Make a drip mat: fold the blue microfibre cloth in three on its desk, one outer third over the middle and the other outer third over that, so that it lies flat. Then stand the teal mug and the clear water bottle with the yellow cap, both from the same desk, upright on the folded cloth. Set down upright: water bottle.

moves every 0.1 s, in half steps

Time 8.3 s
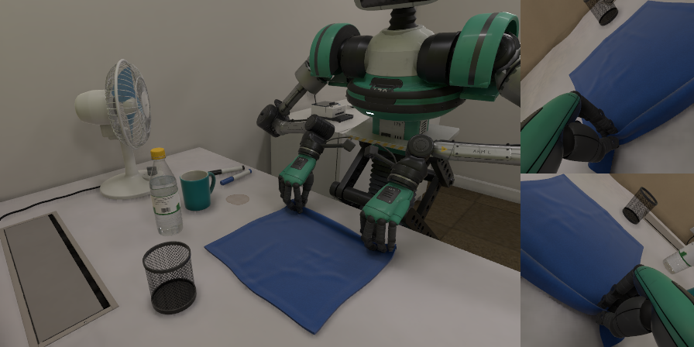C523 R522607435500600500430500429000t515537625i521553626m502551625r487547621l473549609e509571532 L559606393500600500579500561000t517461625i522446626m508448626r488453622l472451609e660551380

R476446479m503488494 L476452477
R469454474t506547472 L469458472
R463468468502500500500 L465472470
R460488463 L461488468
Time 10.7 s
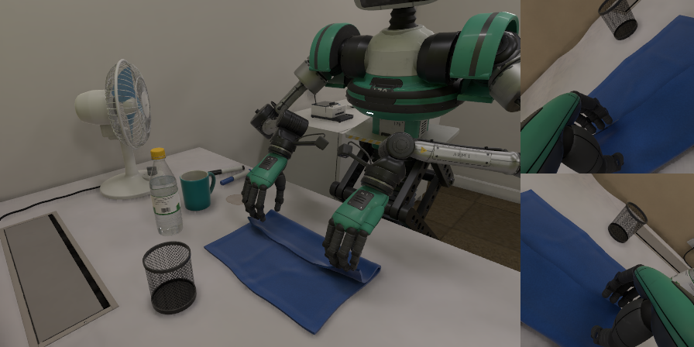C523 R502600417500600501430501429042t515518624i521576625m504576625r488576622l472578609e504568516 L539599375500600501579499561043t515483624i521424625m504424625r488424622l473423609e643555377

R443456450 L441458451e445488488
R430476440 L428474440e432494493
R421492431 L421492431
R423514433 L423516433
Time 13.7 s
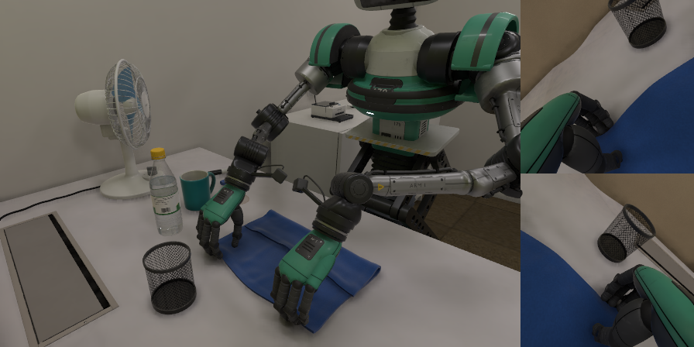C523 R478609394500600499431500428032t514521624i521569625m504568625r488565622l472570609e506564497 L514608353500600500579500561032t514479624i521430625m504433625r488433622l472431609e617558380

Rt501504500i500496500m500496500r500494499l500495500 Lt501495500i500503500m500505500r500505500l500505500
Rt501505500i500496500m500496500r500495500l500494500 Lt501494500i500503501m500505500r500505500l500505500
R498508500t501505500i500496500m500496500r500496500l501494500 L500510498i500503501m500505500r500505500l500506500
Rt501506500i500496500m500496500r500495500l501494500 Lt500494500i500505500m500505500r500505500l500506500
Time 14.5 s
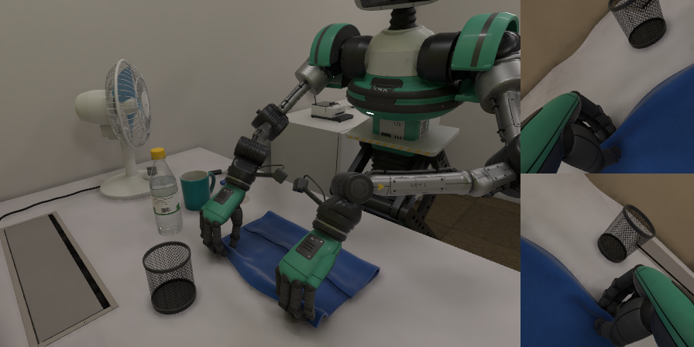C523 R478609394500600499431499428014t514529625i521558625m504557625r488553622l472555610e506564497 L514608353500600500579500561015t515474625i521442626m504445625r488445622l472445609e617558380

Rt501507500i500495500m500495500r500495500l500494500 Li500507500m500505500r500506500l500506500
Rt501508500i500495500m500495500r500495500l500495500 Li500507500m500505500r500506500l500505500
R496510502t501508499i500495500m500495500 L500510498i500507499m500505500r500505500
Rt501503499i500494500m500495500 Lt501488498i500506498m500502499
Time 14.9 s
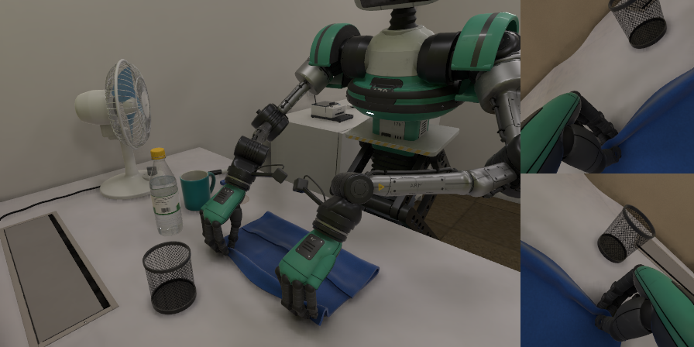C523 R478609394500600499431499428004t515533625i521553626m504552626r488547622l472549610e506564497 L514608353500600500579500561008t515474625i521451625m504451626r488452622l472451610e617558380

Ri500494499m500494500 Lt503470490i499514494m500506496
Rt501512497i500494498m500497498 Lt505457481i498520490m501510494
Rt503530489i499487494m500494495 Lt506457477i496522488m501511493
R500510502502500498500t505544478i498480489m501490493 Lt505458477i494522488m502512494
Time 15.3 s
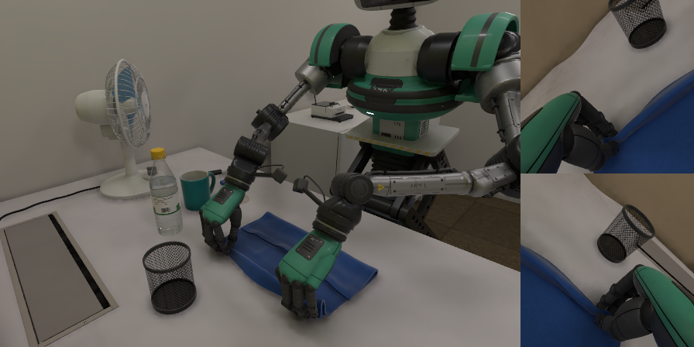C523 R477609394500600499431499428000t516536625i523551626m504550625r488547622l472549610e505564497 L514608353500600500579500561000t515466624i521452625m504452624r488453622l472451610e617558380

Rt506546474i496477487m501488493 Lt506458477i496524487
Lm501513494
Ri497476487 L500508498t506457476i496525486
hold
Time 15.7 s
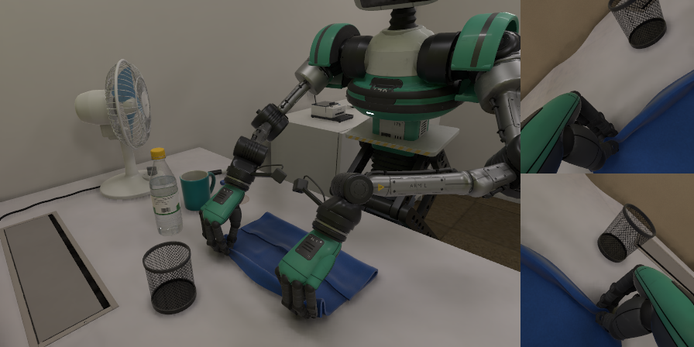C523 R478609394500600500431500428000t516538624i522552626m508551625r488547622l472549610e505564497 L514608353500600500579500561000t515465624i522452625m504453625r488453622l472451610e617558380

hold
R504492504 L506494503500498500500
R509476511502502500500 L511478507
R518456518 L521460514
R527444525 L530448523
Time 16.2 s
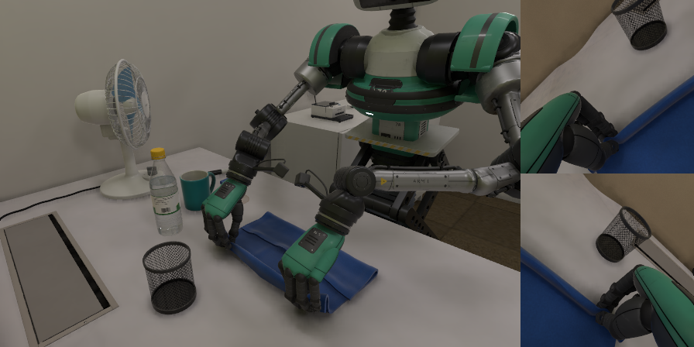C523 R479605396500600500430501428000t516538624i522552626m508551625r488547622l472549610e505564498 L515604354500600500579500562000t515465624i522452625m504453625r488453622l472451610e620557379

R535450532 L537452530
R538462536 L541464535
R544478539502500498500 L546478541
R548488543 L550488544
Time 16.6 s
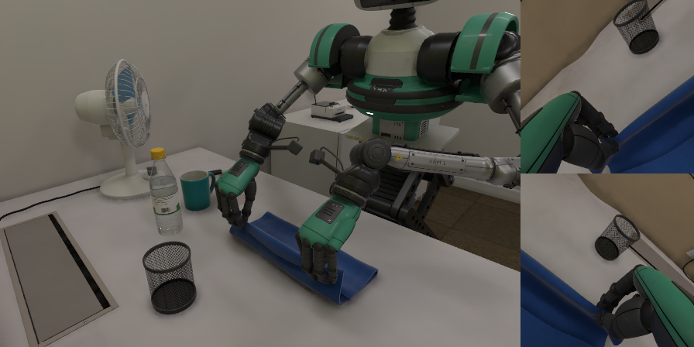C523 R487597403500600500430500428000t516538624i522552626m508551625r488547622l472549610e504565504 L524596361499600499579501562000t515465624i522452625m504453625r488453622l472451610e628556377

R548502543 L550502542
R544514539e502510536 L546512539
R542528537 L544522537
R540532537 L542528537e542498503
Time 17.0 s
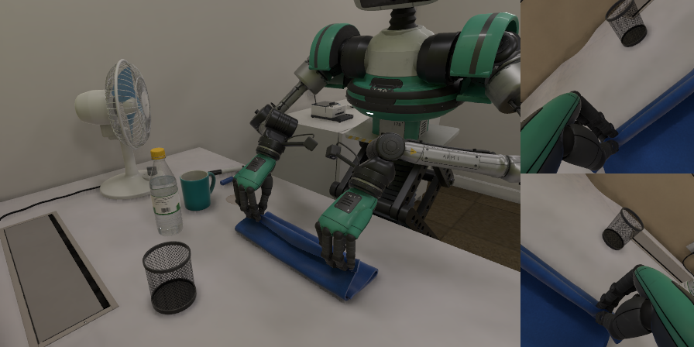C523 R496599411500600501430501429000t516538624i522552626m508551625r488547622l472549610e504568512 L533598370499600499579501562000t515465624i522452625m504453625r488453622l472451610e638557378

R535532530 L537528532
R526526523 L528522523
R515516514 L515514512
R506506505 L506506505
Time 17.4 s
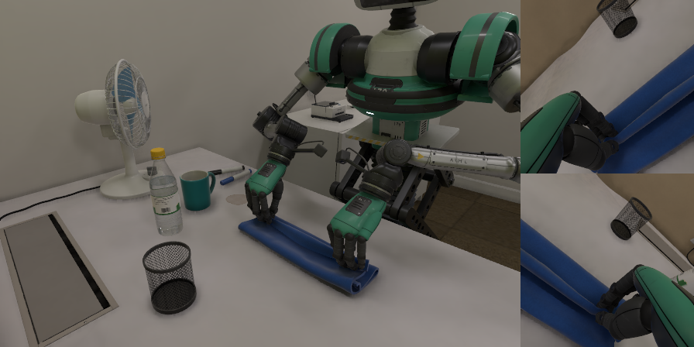C523 R502604416500600501430501428000t516538624i522552626m508551625r488547622l472549610e506570517 L539602375500600499579501562000t515465624i522452625m504453625r488453622l472451610e643557379

hold
R500500500
hold
hold
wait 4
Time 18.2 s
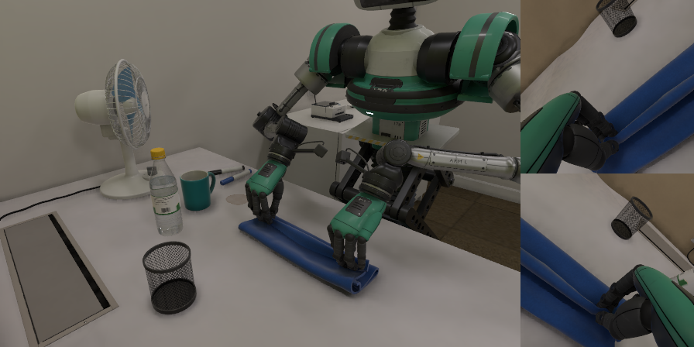C523 R502604416501600501430501428000t516538624i522552626m508551625r488547622l472549610e506570517 L539603375500600500579500562000t515465624i522452625m505453625r488453622l472451610e643557379

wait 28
Rt505541476i497477488m497488493r500501500l500501500 L502498500t506458478i496524487l500499500
R502498502t502524490i498493497m496501499r498513504l496511502 L502496500t504469486i498513493m500503496r499493501l499494501
R504494502t499483503i500528504m497527504r498535505l495536501 L504494502t501495497i499491500m499484501r499483501l497482501
R504490504t500457501i500544501m498550502r497553500l499547495 L506490505t500515501i500478501m500472502r500475500l499477500
R505484507t500446498i500549496m499543500r501539497l504535492 L507484507t501520501i500476499m500478500r501483500l501483499
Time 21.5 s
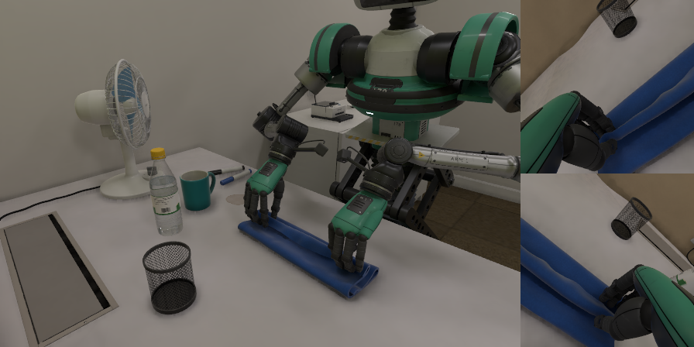C523 R502603417500600501430501428042t515521627i522578629m504579629r485583627l467584611e506570517 L539602375500600500579500562012t515465623i521441626m504437626r487436623l470435611e644557378

R511478511t500465495i499529494m500523497r503519496l504519493 L511476509t500519501i500481499m500487498r501491499l501490499
R514460522500502500500t500487497i499511497m500511497r502509497l503509495 L521458510t500507500i500493499m500497499r500495499l501494499
R509446531500506500500i500503499r501506498l502504498 L534442504t500501500
R480442540500516500500l501502499 L541436472i500502500
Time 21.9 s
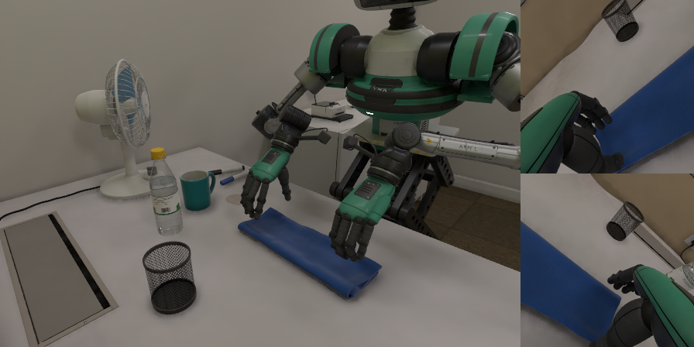C523 R504596421500600501429501430096t515487623i521606624m504605626r487605622l472603603e505569519 L543594377500600499579501562043t515482624i521424625m504425625r487425622l472423609e647553377

R445450544500526500500 L543444438r500499500l501499500
R421458546500532500500 L541450416502500500500
R410466547500534500500e479476524 L542456408
R408466546500534500500e480474522 L542456406
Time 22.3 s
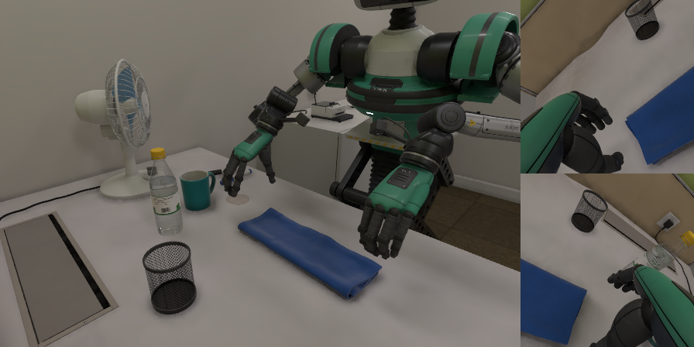C523 R490587430500600500416500446096t515488623i521606624m504606625r488607621l472604602e502565524 L552583362500600500579500562042t515482624i521425625m504425625r487425622l473422609e657543375

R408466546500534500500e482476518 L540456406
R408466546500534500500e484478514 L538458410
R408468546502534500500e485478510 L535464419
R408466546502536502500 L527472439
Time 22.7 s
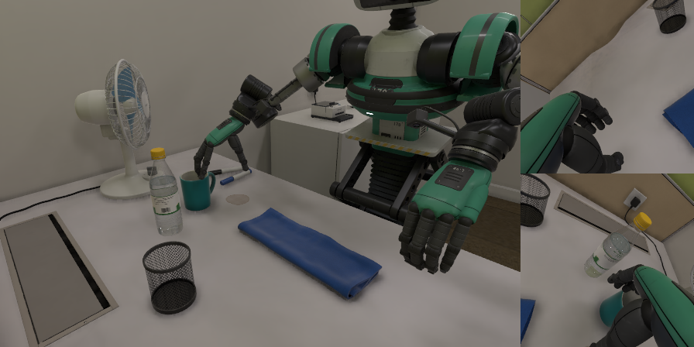C523 R471580439501600500405501468096t515488623i521606624m504606625r488607621l472604602e498561528 L561575344500600500579500561042t515482624i521425625m504425625r487425622l473422609e664535375

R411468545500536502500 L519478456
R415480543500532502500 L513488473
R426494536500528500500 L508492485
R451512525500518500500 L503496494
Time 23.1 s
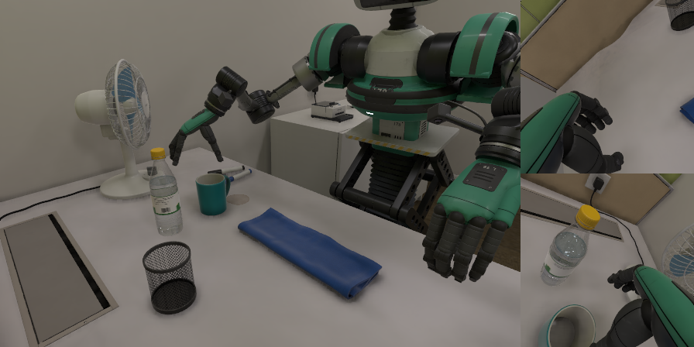C523 R454576448501600500400501490096t515488623i521606624m504606625r488607621l472604602e496557528 L564572337499600500579500561042t515482624i521425625m504425625r487425622l473422609e665533375

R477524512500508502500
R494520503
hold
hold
